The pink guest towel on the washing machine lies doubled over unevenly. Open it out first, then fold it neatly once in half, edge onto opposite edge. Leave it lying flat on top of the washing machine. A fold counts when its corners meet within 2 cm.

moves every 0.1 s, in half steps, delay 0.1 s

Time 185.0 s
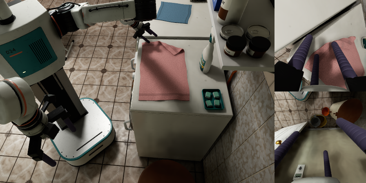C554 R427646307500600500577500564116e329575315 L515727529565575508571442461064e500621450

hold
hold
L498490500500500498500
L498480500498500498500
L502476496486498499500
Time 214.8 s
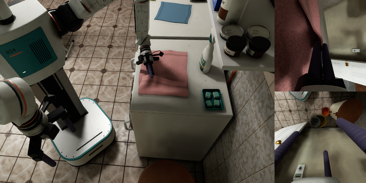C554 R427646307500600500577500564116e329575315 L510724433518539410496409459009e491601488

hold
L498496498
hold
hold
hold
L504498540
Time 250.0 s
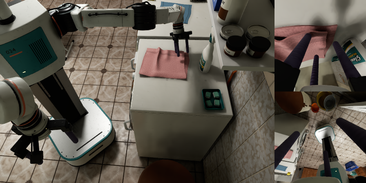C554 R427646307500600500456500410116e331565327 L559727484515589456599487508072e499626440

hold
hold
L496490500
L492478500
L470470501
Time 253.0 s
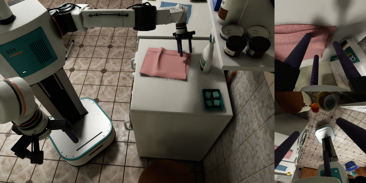C554 R427646307500600500456500410116e331565327 L564725482516588455599487508072e499627441

L470474503512504492500
L444474504521508487500
L428480505525508485500
L420490509525508485500
L416500511523510487500
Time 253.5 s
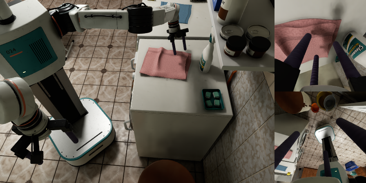C554 R427646307500600500456500410116e331565327 L549721484524592470597475499072e493619425

L413502515523508487503e468502435
L411502515523508487500e466504435
L411504513523508487500
L414514511520508489500
L422522509518506491500
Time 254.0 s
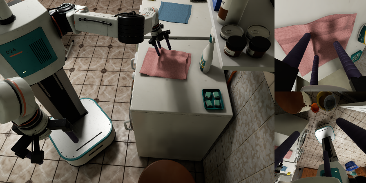C554 R427646307499600500456500410116e332565327 L528722487534593486592464487075e486619412

L452516506512504494500
hold
hold
hold
L510506504498502500500
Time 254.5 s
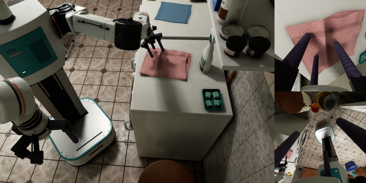C554 R427646307499600500456500410116e332565327 L520725488537593492591462481075e483622407

L524514507498504500500
L530514505
L530508501
L532504495
L538500491
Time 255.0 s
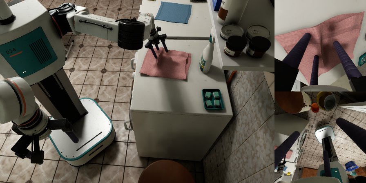C554 R427646307500600500456500410116e332565327 L528729489536593491591463480075e486624410

L545498488
L546498488e496516492
L546496488e496518492
L543496488
L524496491
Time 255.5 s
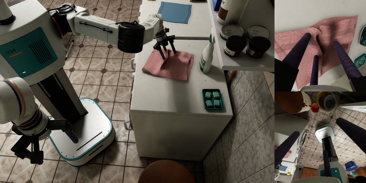C554 R427646307500600500456500410116e332565327 L541729485536593491591463480075e486627409

hold
hold
L498498500500500500500
L498498500
hold
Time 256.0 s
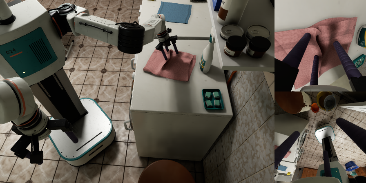C554 R427646307500600500455500410116e331565327 L543729485536593491591463480075e485628409

hold
L494484502
L494472502498500500494
L502466500488496508500
L514464503475492513489
L522474505469490517500
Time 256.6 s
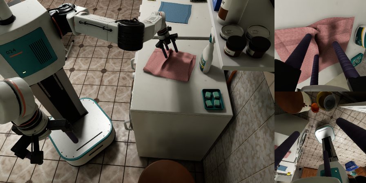C554 R427646307500600500456500410116e331565327 L543723485533593486592465484065e488621415

L526484503469490519494
L530492499469490517500
L536496495469490517494
L542498494469490517500
L542500494471490515500
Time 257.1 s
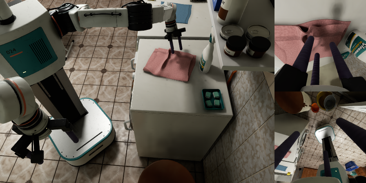C554 R427646307500600500456500410116e331565327 L551721485521591464598478501052e495618432

L524500497482494507500
L506496500494498502500
hold
L496496498
hold
